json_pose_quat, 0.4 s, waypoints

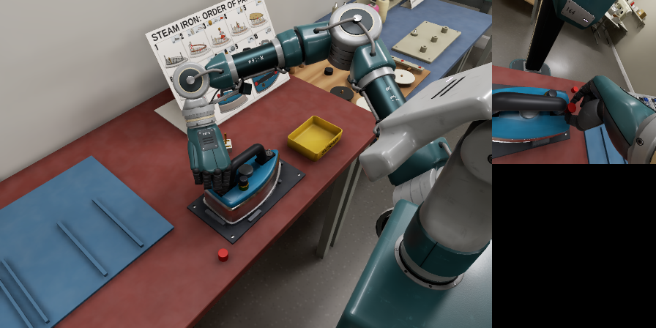R 445 -88 105, 0 0 -100, -79 61 0, 11, tips 15 28 125, 15 64 126, 7 44 74, -10 41 66, -21 39 60. Base. Camera 113 308 707, 38 -57 -72, -83 -56 0
{"arm": {"position": [0.445, -0.088, 0.105], "rotation": [0.001, 0.443, -0.897, 0.001], "gripper": 0.011, "thumb": [0.015, 0.028, 0.125], "index": [0.015, 0.064, 0.126], "middle": [0.007, 0.044, 0.074], "ring": [-0.010, 0.041, 0.066], "little": [-0.021, 0.039, 0.060]}, "base": [0.000, 0.000, 0.000]}

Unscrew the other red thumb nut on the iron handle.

{"arm": {"position": [0.445, -0.087, 0.104], "gripper": 0.000, "thumb": [0.015, 0.037, 0.123], "index": [0.016, 0.054, 0.124], "middle": [0.007, 0.044, 0.072], "ring": [-0.010, 0.041, 0.065], "little": [-0.021, 0.039, 0.059]}}
